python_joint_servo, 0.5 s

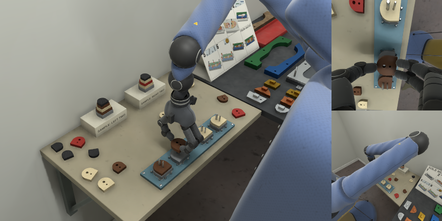R joints 111 21 -110 134 -68 6 18, 496 -11 80, -1 0 -100, -100 -6 1, 43, tips 0 -34 159, 15 31 161, -15 31 161. Torso joints 630. Base. Camera -119 675 967, 55 -55 -63, -71 -71 1
arm.servo_j([1.932, 0.360, -1.914, 2.343, -1.187, 0.103, 0.312])
arm.gripper.move(0.043)
arm.move_thumb(0.000, -0.034, 0.159)
arm.move_index(0.015, 0.031, 0.161)
arm.move_middle(-0.015, 0.031, 0.161)
torso.move(0.630)
base.move(0.000, 0.000, 0.000)

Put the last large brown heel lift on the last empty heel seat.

arm.servo_j([1.926, 0.362, -1.918, 2.345, -1.187, 0.094, 0.310])
arm.gripper.move(0.028)
arm.move_thumb(0.000, -0.025, 0.155)
arm.move_index(0.015, 0.024, 0.158)
arm.move_middle(-0.015, 0.024, 0.158)
